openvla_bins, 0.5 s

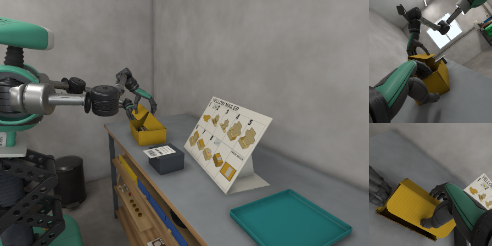R -222 -66 1164, -4 96 29, 91 -9 41, 72, tips 15 3 124, 21 91 126, 4 91 125, -12 92 122, -28 93 108. L -318 -14 1300, 32 86 -40, -34 49 80, 58, tips 15 -11 125, 21 -83 126, 4 -83 125, -13 -83 122, -26 -82 111. Base. Camera 1224, 4 -96 -29

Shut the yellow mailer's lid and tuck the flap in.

129 130 129 126 126 134 186 129 127 128 128 128 128 128 128 128 128 128 128 128 128 128 128 128 128 128 128 128 114 128 128 128 128 128 128 128 129 129 128 128 128 128 128 128 128 128 128
